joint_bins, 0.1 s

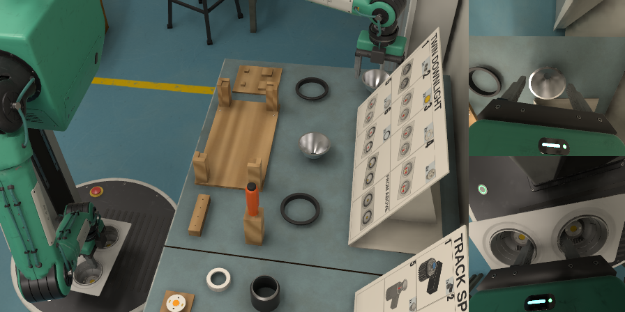R joints 10 23 -109 86 3 -61 -70, 44 -86 349, 0 0 -100, 6 100 0, 55. L joints 82 19 -79 41 -102 89 -79, 806 251 853, 0 0 -100, 98 -17 0, 87. Torso joints 565. Base. Camera 738 -957 1868, -18 65 -74, 98 19 -6

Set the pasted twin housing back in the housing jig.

129 129 128 131 128 126 128 104 128 128 128 128 128 128 128 201 128 128 128 128
